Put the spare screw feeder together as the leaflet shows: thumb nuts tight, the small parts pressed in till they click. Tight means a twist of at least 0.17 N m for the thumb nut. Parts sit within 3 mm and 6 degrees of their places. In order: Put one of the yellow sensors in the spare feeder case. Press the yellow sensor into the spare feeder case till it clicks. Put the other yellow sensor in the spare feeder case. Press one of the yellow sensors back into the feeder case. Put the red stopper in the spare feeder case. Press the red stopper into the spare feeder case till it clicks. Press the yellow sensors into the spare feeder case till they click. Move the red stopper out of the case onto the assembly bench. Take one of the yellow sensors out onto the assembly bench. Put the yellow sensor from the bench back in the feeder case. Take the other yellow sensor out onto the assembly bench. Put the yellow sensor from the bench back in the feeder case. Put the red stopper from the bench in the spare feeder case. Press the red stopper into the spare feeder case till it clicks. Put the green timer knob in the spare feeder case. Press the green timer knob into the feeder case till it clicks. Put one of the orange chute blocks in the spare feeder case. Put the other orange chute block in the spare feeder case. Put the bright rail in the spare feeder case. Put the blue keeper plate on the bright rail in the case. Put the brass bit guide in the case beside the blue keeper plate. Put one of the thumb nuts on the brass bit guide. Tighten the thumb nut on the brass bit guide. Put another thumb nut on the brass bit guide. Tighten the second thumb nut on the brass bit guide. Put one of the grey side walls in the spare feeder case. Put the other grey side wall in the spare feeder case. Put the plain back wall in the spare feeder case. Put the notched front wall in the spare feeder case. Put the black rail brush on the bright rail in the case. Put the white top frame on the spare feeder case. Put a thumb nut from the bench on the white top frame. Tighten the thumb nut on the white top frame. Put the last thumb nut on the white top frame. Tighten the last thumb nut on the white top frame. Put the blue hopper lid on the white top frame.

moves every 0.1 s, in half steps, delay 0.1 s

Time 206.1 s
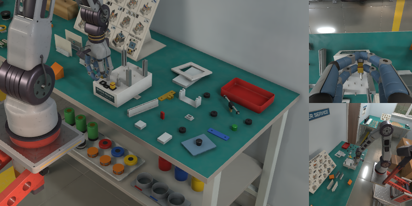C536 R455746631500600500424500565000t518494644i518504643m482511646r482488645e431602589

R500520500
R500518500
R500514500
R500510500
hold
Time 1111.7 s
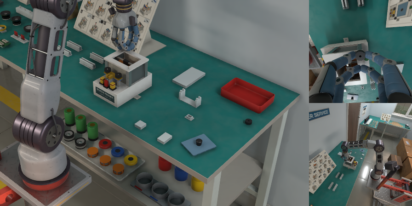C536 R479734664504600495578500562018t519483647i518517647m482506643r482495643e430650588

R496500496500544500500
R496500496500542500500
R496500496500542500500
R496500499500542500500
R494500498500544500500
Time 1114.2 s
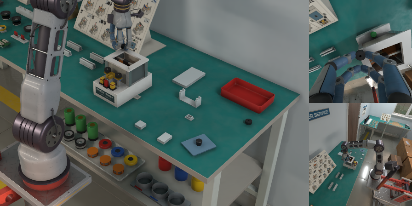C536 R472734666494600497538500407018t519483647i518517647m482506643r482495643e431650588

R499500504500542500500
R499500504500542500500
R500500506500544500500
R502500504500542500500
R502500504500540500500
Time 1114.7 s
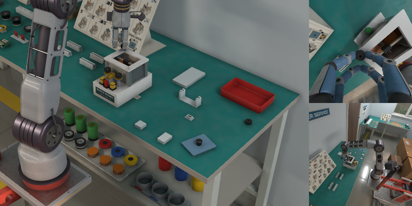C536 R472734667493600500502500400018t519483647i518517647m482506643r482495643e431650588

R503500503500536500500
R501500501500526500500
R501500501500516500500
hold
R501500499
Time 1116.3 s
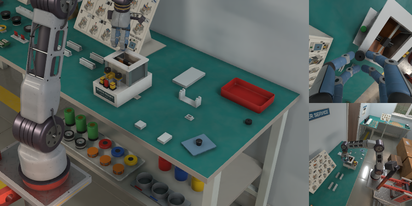C536 R472734668493600501482500402029t519477647i518522647m482512644r482489643e431650587

Rt500497500i500503500m500512503r500487503
Rt500501500
Rm500504501r500496501
hold
hold
R500500500500494500500
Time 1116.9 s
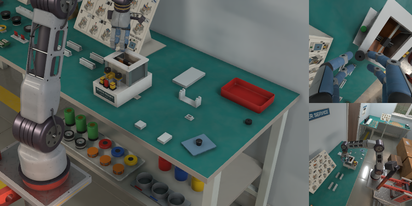C536 R472734668493600501482500402034t519475647i518525647m482524647r482476646e431650588

R499500499500488500500
R500500497500476500500
R500500494500468500500
R500500494500460500500
R500500494500458500500
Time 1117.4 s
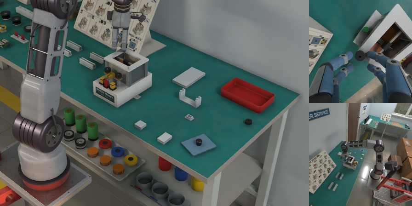C536 R472734667493600500504500400034t519475647i518525647m482524647r482475647e431650588

R500500494500458500500
R501500493499458499500
R501500493499458499500
R501500496500458500500
R501500496500458500500
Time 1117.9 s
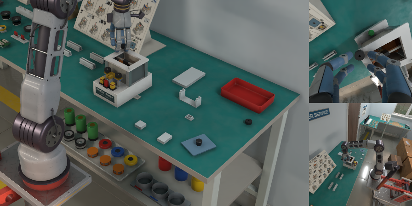C536 R472734666494600497540500408034t519475647i518525647m482524647r482475647e430650588

R501500496500456500500
R504500496500456500500
R504500496500458500500
R504500496500458500500
R504500496500458500500
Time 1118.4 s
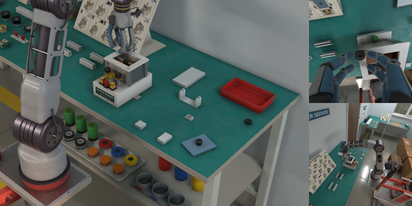C536 R473734664495600495570500429034t519475647i518525647m482524647r482475647e430650588

R505500497500458500500
R505500497500458500500
R505500497500458500500
R505500497500458500500
R507500498500458500500
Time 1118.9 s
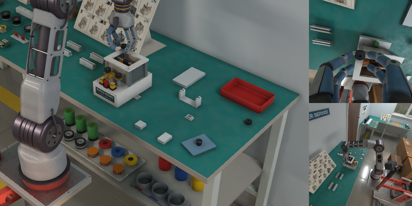C536 R475734664498600494591500459034t519475647i518525647m482524647r482475647e430650587

R506500500500458500500
R506502500500458500500
R506500500500456500500
R507500498500456500500
R506500500500458500500
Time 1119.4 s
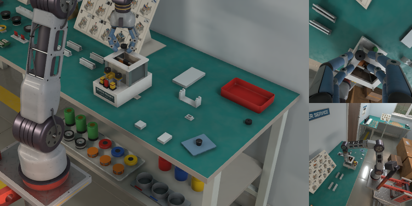C536 R476734663500600493600500496034t519475647i518525647m482524647r482475647e430650588

R506502500500458500500
R506502502500458500500
R507500501500458500500
R507500501500458500500
R506500500500458500500
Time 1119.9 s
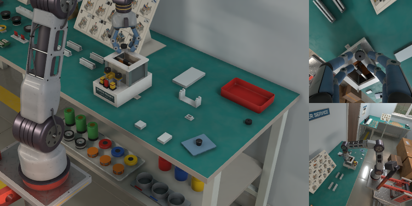C536 R478734663502600494595500532034t519475647i518525647m482524647r482475647e430650588

R504502501500458500500
R504500504500458500500
R503500505500458500500
R503500505500458500500
R504500504500458500500
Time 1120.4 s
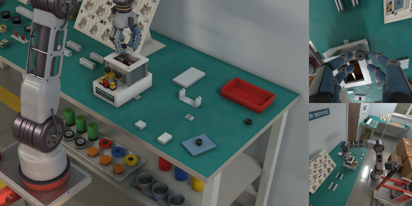C536 R479734664504600495577500564034t519475647i518525647m482524647r482475647e430650588

R504498504500456500500
R504498504500456500500
R503500505500458500500
R503500505500458500500
R503500505500458500500
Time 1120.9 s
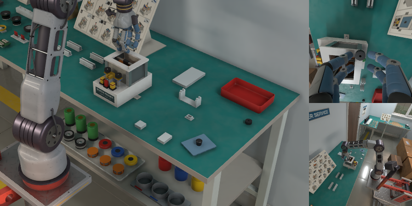C536 R480734666506600497549500587034t519475647i518525647m482524647r482475647e430650588

R503500505500458500500
R503502505500458500500
R500500506500458500500
R500500506500458500500
R500500506500458500500
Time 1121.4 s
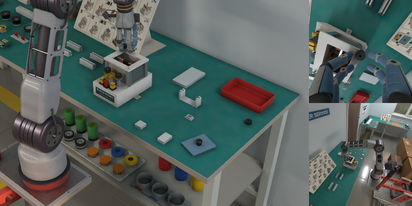C536 R480734667507600499514500599034t519475647i518525647m482524647r482475647e430650588

R502500507500458500500
R500500506500458500500
R499500507500458500500
R498500506500458500500
R498500506500456500500
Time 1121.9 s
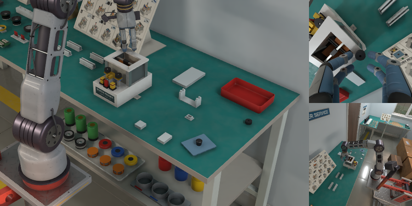C536 R480734669507600501477500597034t519475647i518525647m482524647r482475647e430650588

R498500506500456500500
R498498506500458500500
R498498506500458500500
R498500506501458501500
R496500504501458501500
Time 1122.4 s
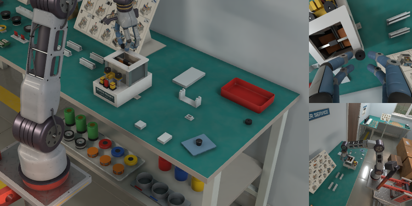C536 R480734670505600504443500582034t519475647i518525647m482524647r482475647e430650588

R496500504500458500500
R496500504500458500500
R498502506500458500500
R497500503500458500500
R496500504500458500500
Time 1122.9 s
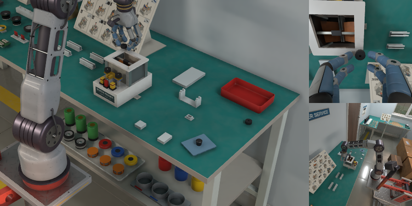C536 R479734671503600506417500556034t519475647i518525647m482524647r482475647e431650588

R495500503500458500500
R493500502500458500500
R494500500500456500500
R494500500500456500500
R494502500500458500500
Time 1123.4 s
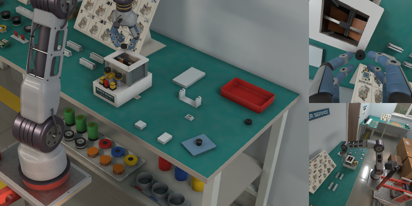C536 R477734672501600507402500522034t519475647i518525647m482524647r482475647e431650588

R494500500500458500500
R494500500500458500500
R494500500500458500500
R493500499500458500500
R494500498500458500500
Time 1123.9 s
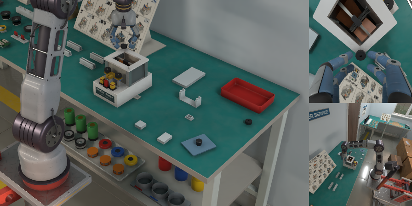C536 R476734672499600507401500486034t519475647i518525647m482524647r482475647e431650588

R494500498500458500500
R494500498500458500500
R494500498500462500500
R496500499500470500500
R497500500500480500500
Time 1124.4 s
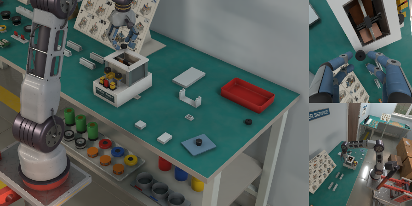C536 R474734671497600506411500454034t519475647i518525647m482524647r482475647e431650588

hold
hold
hold
Rt500503500i500496500m500496500r500503500
Rt500507500i500492500m500493500r500507500
Rt500510500i500489500m500490500r500510500
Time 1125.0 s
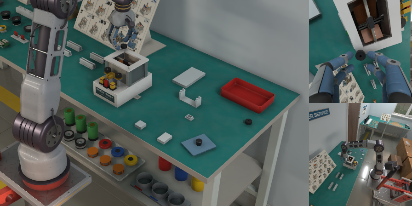C536 R474734671496600506413500450028t519478647i518522647m482521647r482478647e431650588

Rt500505500i500494500m500494500r500505500
Rt500501500i500499499m500494500r500505500
Rt500506498i500491497m500494498r500506498
Rt500515494i500478491m500482492r500518492
Rt500522490i500467484m500474485r500527486
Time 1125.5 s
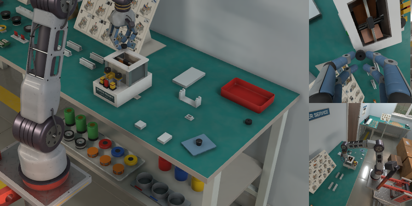C536 R474734671496600506413500451020t519483647i518519647m482509645r482490644e431650588

R500500500500502500500t500523489i500465482m500476486r500524487
R501500501500508500500t500524489i500465482
R501500501500518500500
R504500501500528500500
R506500502500536500500
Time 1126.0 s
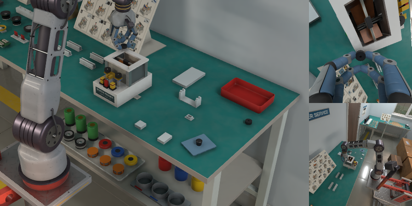C536 R475734671497600506408500460018t519484646i518518647m482505642r482495642e431650588

R506500502500542500500
R506500502500544500500t499517493i500473488m500487494r500512494
R506500502500544500500t499519492i500471487m500485493r500514493
R506500502500542500500t500521490i500468484m500482490r500517491
R507500501500542500500t500523489i500465482m500479488r500520489
